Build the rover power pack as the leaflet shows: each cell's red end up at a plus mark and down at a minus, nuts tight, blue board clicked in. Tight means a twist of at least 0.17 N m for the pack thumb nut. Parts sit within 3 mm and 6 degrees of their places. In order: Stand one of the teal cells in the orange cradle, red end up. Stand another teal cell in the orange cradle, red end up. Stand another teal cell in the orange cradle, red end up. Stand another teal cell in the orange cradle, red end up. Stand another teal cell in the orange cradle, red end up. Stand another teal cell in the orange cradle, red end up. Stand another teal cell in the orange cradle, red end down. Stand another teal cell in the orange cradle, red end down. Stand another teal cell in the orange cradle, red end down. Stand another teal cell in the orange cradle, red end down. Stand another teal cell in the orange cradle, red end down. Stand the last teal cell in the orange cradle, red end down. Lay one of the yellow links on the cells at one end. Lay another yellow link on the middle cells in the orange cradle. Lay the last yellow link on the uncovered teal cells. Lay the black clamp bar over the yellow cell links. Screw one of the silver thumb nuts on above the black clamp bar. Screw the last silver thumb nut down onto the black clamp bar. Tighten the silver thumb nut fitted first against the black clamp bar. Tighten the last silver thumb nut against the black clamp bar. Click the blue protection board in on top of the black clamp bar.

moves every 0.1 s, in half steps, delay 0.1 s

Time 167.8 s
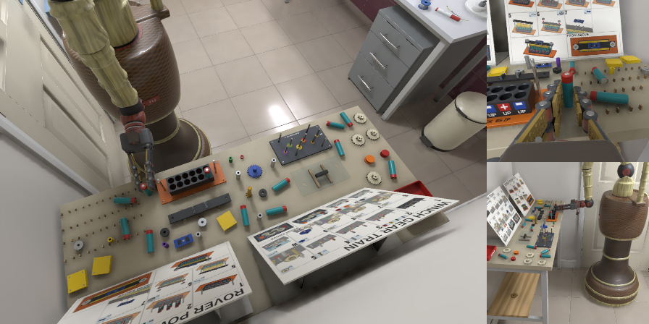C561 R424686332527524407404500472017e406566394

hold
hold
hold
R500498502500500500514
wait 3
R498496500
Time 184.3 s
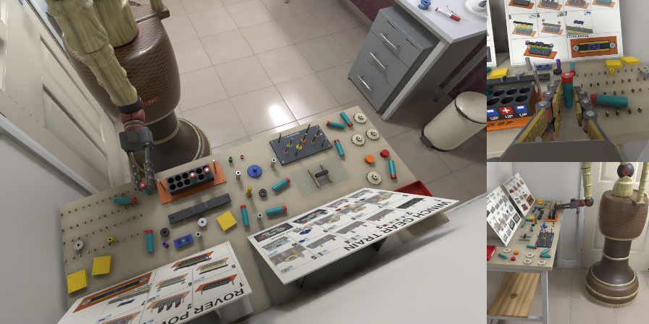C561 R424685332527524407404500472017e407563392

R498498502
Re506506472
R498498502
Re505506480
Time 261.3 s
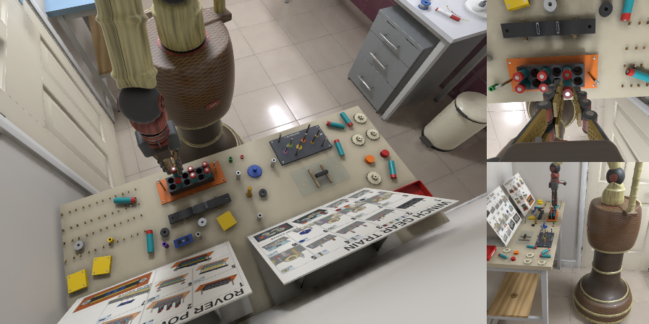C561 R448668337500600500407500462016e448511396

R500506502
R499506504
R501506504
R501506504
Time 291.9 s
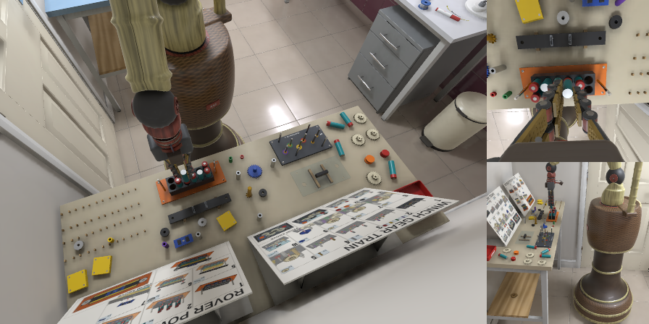C561 R456666334500600500407500463016e451512397

R501498504500498500500
R500498502
hold
hold
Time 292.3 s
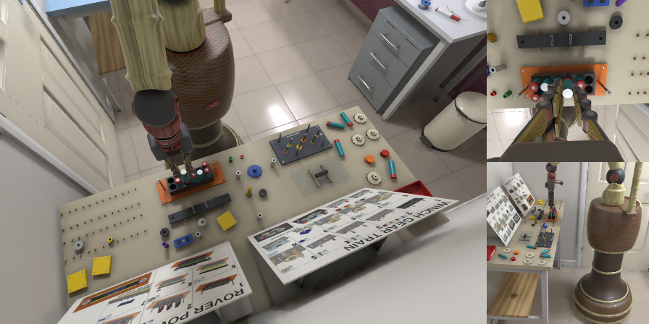C561 R456666334500600500408500462016e451512397

R499500504
R499502504
R499504504
R500506502
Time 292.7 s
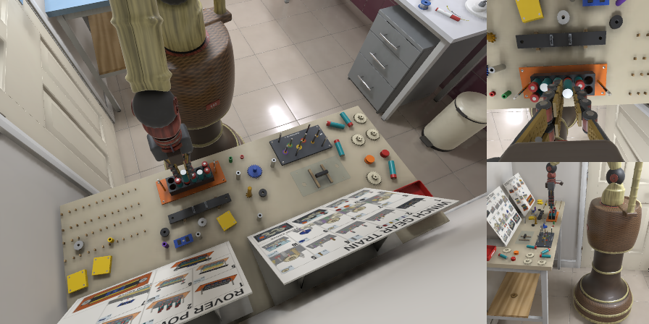C561 R456667334500600500408500462016e451513396

R500508502
R500506502
R499504504
R501506504
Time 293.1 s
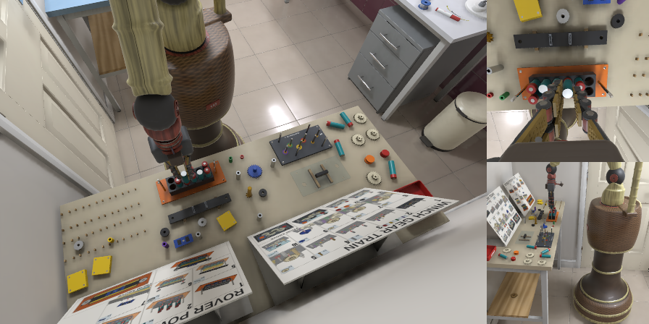C561 R456669334500600500408500462016e452514395

R501506504
R502506502
R500506502
R500506502500500500510
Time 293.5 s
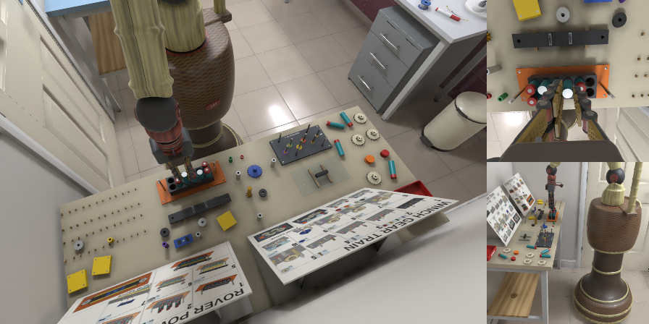C561 R456671334500600500408500462016e452515394

R500500502500500500506
hold
hold
hold
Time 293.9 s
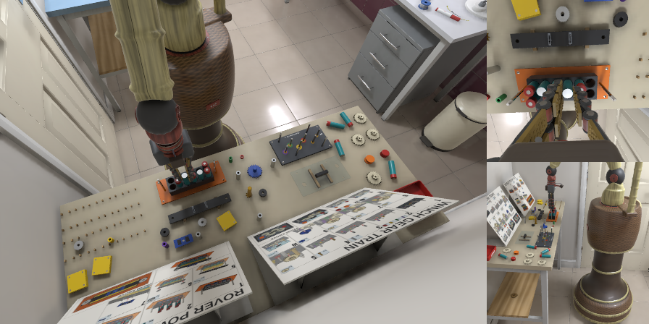C561 R456672334500600500408500462021e452515393

hold
hold
hold
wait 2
R503474504
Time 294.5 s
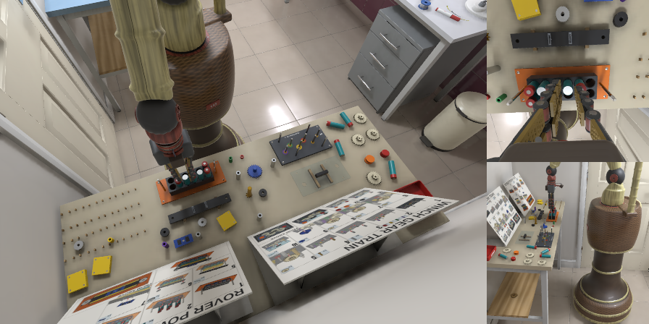C561 R456672334500600500408500462023e452515393

R509452507500498500505
R532444518500494500500
R560458532502488500500
R593476546504480501500
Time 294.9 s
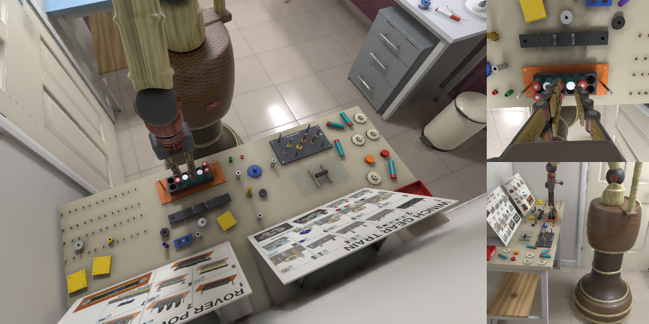C561 R460664336500600500409500459025e454510401

R614490553504474501500
R621496558506470503500
R623498563506470503500
R623498563508470501500
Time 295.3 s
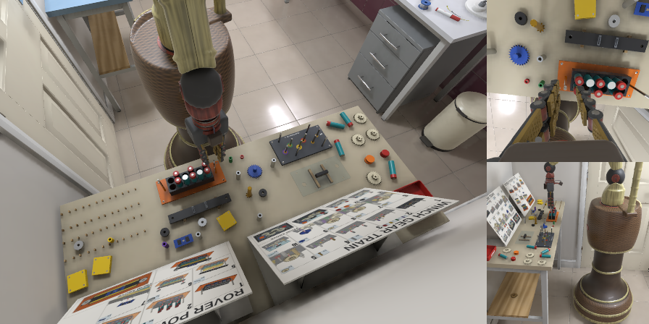C561 R484662347497600503418499443028e466508406

R623498561508470501500
R623498559508470503500
R623498561506470503500
R623496559506472503500
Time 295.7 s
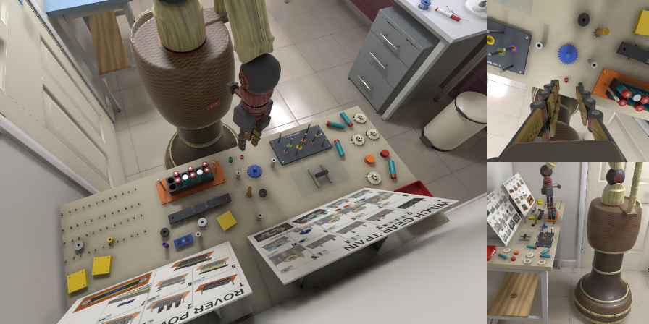C561 R509662359492600506432499427028e480510410

R623498561508474503500
R623498559508474503500
R621498558506474503500
R622496556504476503500
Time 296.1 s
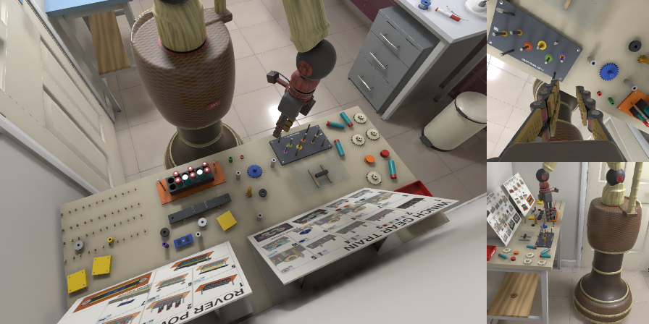C561 R532662370487599508445500416028e491513413

R621498558503478504500
R621498558503478504500
R623498559503480504500
R621498558504482503500
